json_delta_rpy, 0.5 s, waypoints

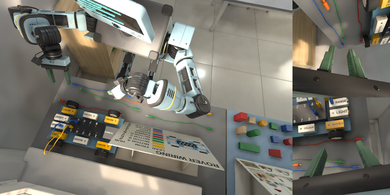R 505 -223 906, 50 12 -86, 24 -97 0, 65. L 453 19 886, -1 -65 -76, 91 -32 26, 28. Base. Camera 713 252 1565, -38 -9 -92, -34 94 5

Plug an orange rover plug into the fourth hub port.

{"right": {"position": {"x": 0.0, "y": 0.1, "z": -0.2}}, "left": {"position": {"x": -25.6, "y": 22.1, "z": -54.8}, "rotation": {"roll": -13.2, "pitch": 18.5, "yaw": 13.6}}, "base": {"forward": 0.0, "left": 0.1, "turn_left": 0.0}}
